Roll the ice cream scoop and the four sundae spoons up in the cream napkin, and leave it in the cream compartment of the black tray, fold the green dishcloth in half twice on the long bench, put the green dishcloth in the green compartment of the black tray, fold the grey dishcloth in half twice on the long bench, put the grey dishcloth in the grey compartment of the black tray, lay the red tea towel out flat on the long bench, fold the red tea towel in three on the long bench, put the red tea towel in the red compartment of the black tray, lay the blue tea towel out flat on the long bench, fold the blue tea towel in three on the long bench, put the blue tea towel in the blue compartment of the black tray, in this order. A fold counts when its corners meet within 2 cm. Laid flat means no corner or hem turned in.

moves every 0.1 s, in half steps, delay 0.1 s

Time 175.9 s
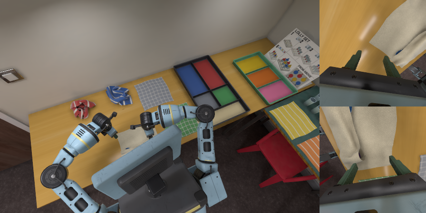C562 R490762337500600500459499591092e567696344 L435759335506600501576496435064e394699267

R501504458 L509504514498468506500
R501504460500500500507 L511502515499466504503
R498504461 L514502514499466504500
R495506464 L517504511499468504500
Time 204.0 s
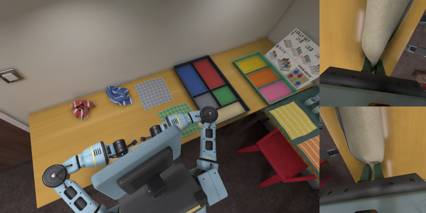C562 R505780327500600500459500591010e578712348 L456780305500600500541500409007e390710268

R500502500500500500497
hold
L502502501500500500497
L502502501500500500505
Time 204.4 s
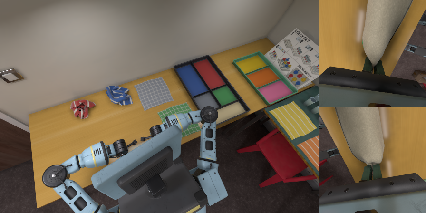C562 R505780327500600500459500591005e578712348 L456780305500600500541500409005e390710268

L502502501500500500505
R500502500500500500505
hold
hold
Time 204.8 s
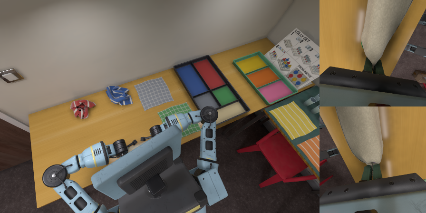C562 R505780327500600500459500591005e578712348 L456780305500600500541500409005e390710268

hold
hold
hold
hold
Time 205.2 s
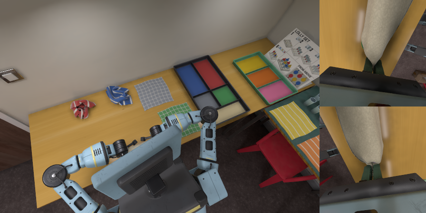C562 R505780327500600500459500591005e578712348 L456780305500600500541500409005e390710268

hold
hold
hold
hold
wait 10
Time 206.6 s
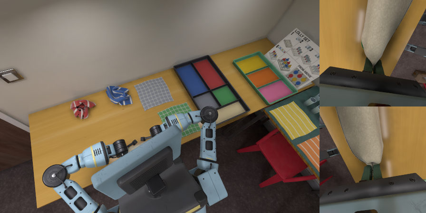C562 R505780327500600500459500591005e578712348 L456780305500600500541500409005e390710268

hold
hold
hold
hold
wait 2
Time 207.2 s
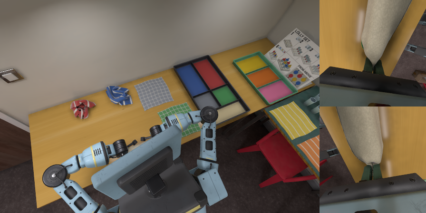C562 R505780327500600500459500591005e578712348 L456780305500600500541500409005e390710268

hold
hold
hold
hold
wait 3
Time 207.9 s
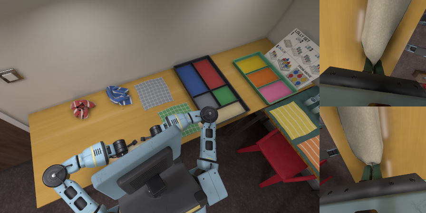C562 R505780327500600500459500591005e578712348 L456780305500600500541500409005e390710268

hold
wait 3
R497502501 L502500505
R496500505 L503496510
R493496508500502500500 L504492512
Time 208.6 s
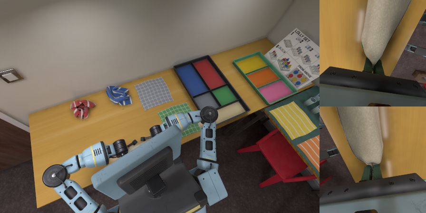C562 R505780327500600500459500591005e578712348 L456780305499600500541500409005e390710268

R491490507 L506486513
R490482503 L505482510
R491478501 L504480506
R492478499 L505480504
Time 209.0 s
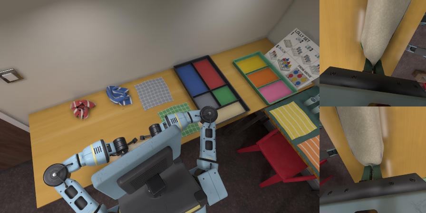C562 R504778328501600500460500591005e577711348 L456778307499600500541500409005e391709269

R492478499 L507480505
R492476499 L507478505
R492476499 L507478505
R490478498 L507478505
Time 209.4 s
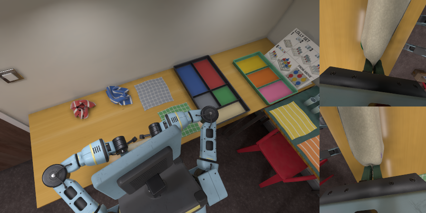C562 R504774329501600501460500591005e577709348 L456774307499600500541500409005e391708268

R489480500 L505480504
R489480500 L507482503
R490484498 L507486503
R491490496
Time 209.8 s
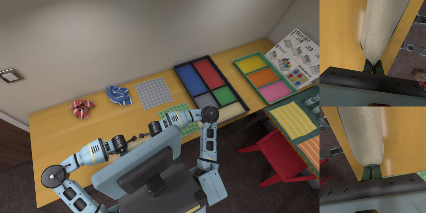C562 R504771329501600501460500591005e577708348 L456770308499600500541500409005e391706267

hold
hold
R494494498 L506496502
R496494499 L504494500
R498492499 L501494498
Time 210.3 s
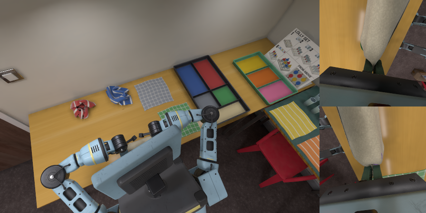C562 R504770329501600501460500591005e577707347 L456770308499600500541500409005e391706267

R500492500 L496494499
R502492501 L496492499
R502494501 L496494499
L496496499
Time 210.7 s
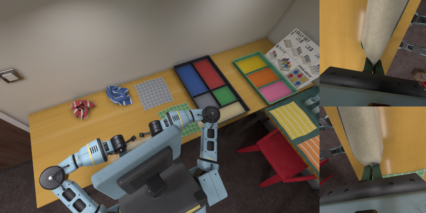C562 R504769330500600500460500591005e579707347 L455768307500600500541500409005e390705266

hold
hold
hold
hold
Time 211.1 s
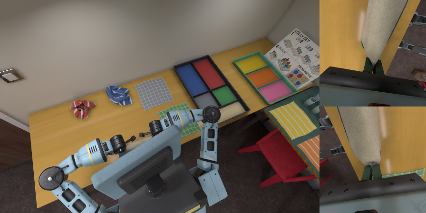C562 R504768330500600500460500591005e579707347 L455768307500600500541500409005e390705266

hold
hold
hold
hold
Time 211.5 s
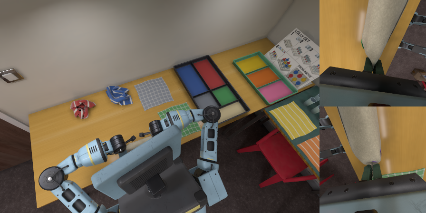C562 R504768330500600500459500591005e579707347 L455768307500600500541500409005e390705266

hold
hold
R500494500502500501500 L499496502502500501500
R499486502504500501500 L499490504504500501500
R499480504506500502500 L496480505506500502500
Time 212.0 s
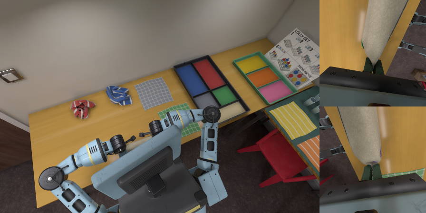C562 R504768330500600501459499591005e579707347 L455768307499600500541501409005e390705266

R499474504507500505500 L496474505507500503500e500478489
R498472506509500505500e505478491 L498470506509500504500
R498474506509500504500 L500472504509500504500
R499478504506500502500 L499478504507500503500
